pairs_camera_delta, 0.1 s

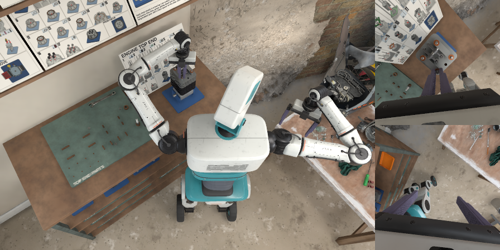R 545 15 1444, -12 60 79, 87 44 -20, 128. L -29 -260 1476, -2 45 89, 100 5 0, 12. Base. Camera 1465, 2 -45 -89

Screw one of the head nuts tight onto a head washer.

R: position x=+0 y=+0 z=+0 | L: position x=+0 y=+1 z=+0 rotation rx=-1.0 ry=+12.4 rz=+24.5 grip=-12 | base forward=+0 left=+0 turn_left=+0.0
